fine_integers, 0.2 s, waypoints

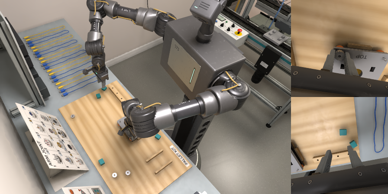R 420 -353 157, 1 0 -100, 14 -99 0, 42. L 395 12 66, 0 0 -100, 4 -100 0, 24. Base. Camera 715 571 1250, -35 -51 -79, -87 49 7
41985,-35285,15715,31299,2191,77,4217,39456,1184,6636,31364,616,40,2432,0,0,0

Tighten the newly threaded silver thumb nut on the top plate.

42002,-35268,15710,31294,2188,89,4217,39472,1164,6623,31203,3280,43,3532,4,-1,4
